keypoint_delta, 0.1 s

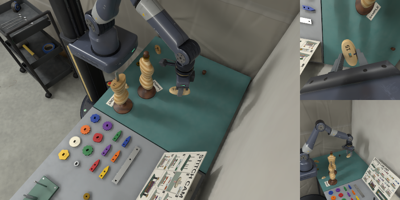R 134 753 521, 1 100 0, 8 0 100, 41. Base. Camera 986, 1 85 53, 100 -1 0

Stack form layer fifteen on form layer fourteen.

R449470506511499506483499496 B500500500
